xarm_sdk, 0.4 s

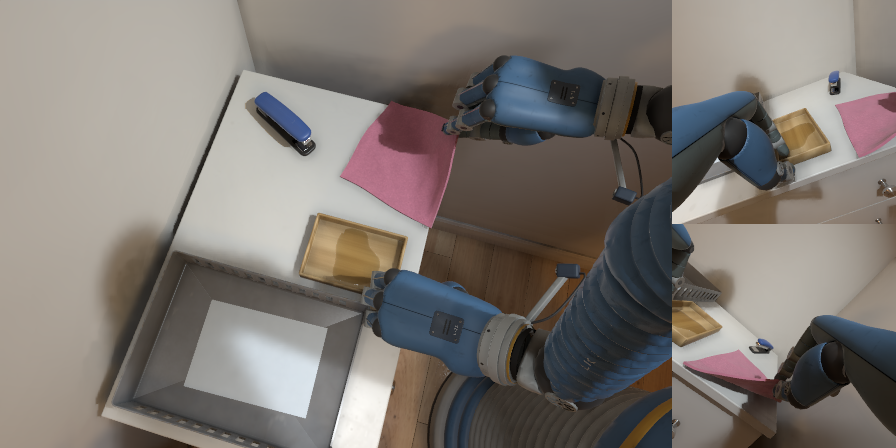R 729 25 102, 48 25 -84, 55 66 51, 0, tips 29 59 198, 35 83 201, 11 72 101, -19 69 90. L 540 258 33, 32 -1 -95, -66 -72 -22, 4, tips 27 -53 198, 29 -96 200, 11 -70 120, -18 -64 107. Camera 469 417 817, 27 -15 -95, -49 -87 0
right.set_servo_cartesian([728.9, 24.7, 102.3, 148.7, 10.2, 134.1])
right.set_gripper_position(0)
right.move_thumb(29.0, 59.4, 198.3)
right.move_index(35.3, 83.5, 200.8)
right.move_middle(11.4, 72.3, 101.0)
right.move_ring(-19.3, 69.2, 90.0)
left.set_servo_cartesian([540.0, 258.3, 33.2, -166.8, -13.8, -45.5])
left.set_gripper_position(20)
left.move_thumb(26.9, -53.4, 197.7)
left.move_index(29.1, -95.8, 199.8)
left.move_middle(10.8, -70.1, 119.8)
left.move_ring(-18.5, -64.4, 106.9)

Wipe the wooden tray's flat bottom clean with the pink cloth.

right.set_servo_cartesian([736.8, 80.0, 185.7, 168.6, 11.7, 136.7])
right.move_thumb(29.4, 83.6, 189.5)
right.move_index(35.3, 59.1, 190.8)
right.move_middle(11.5, 71.8, 101.8)
right.move_ring(-19.3, 69.3, 90.1)
left.set_servo_cartesian([540.1, 258.3, 32.9, -166.9, -13.9, -45.5])
left.set_gripper_position(0)
left.move_thumb(26.2, -59.3, 197.7)
left.move_index(29.4, -89.5, 199.9)
left.move_middle(10.3, -70.0, 119.7)
left.move_ring(-19.2, -65.2, 106.8)
